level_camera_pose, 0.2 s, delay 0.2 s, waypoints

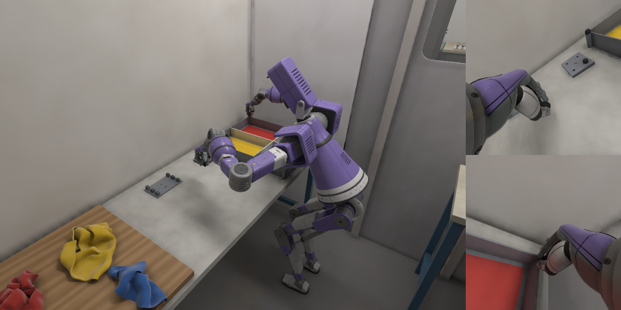R 108 877 1993, -2 100 2, -61 -2 79, 7, tips 15 38 123, 22 55 124, 2 64 125, -13 54 122. L -166 829 1282, 1 100 0, 79 -1 -61, 11, tips 15 -33 124, 21 -60 125, 4 -59 126, -13 -54 122. Base. Camera 1760, -1 52 85, 100 2 0
R527719748498600502439498579007t500500500i500500500m500500500r500500500 L459707571501600500579499439011t500500500i500500500m500500500r500500500 B500500500

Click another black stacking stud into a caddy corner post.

R527721748500600500438500579000t503523490i499489495m501489496 L458707571500600500579500439000t503481493i499512496m500507497 B499500500
